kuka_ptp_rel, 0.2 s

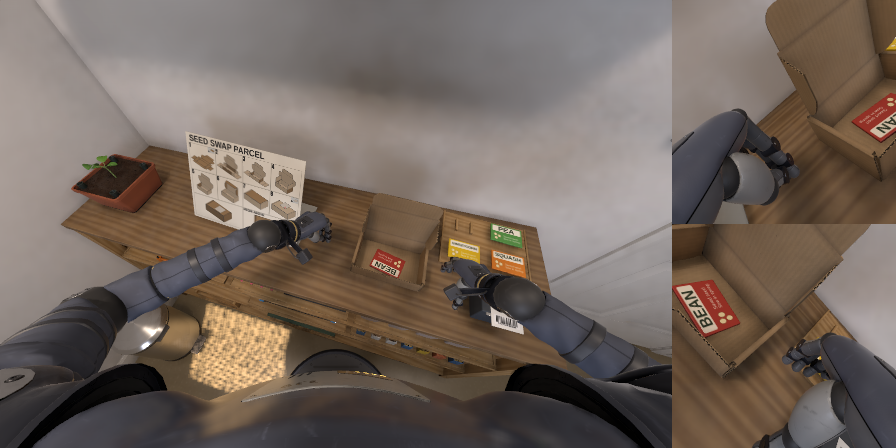R joints -28 59 -10 132 17 -58 51, 340 -308 926, -6 1 -100, 100 -3 -6, 87, tips 15 -4 125, 21 98 126, 4 98 126, -13 98 122, -28 99 105. L joints 32 38 -64 106 32 -36 28, 481 29 937, 8 -29 -95, -76 60 -25, 0, tips 12 -50 121, 21 -47 124, 5 -53 125, -13 -50 121, -28 -53 109. Torso joints 848. Base. Head 0 56. Camera 121 0 1548, 56 0 -83, 0 -100 0

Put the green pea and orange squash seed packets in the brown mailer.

R: PTP_REL {A1 -7.75, A2 5.49, A3 8.22, A4 -2.13, A5 4.01, A6 6.82, A7 1.00}
R: GRIP(87.3)
L: PTP_REL {A1 0.04, A2 -0.06, A3 -0.02, A4 -0.08, A5 0.04, A6 -0.01, A7 -0.03}
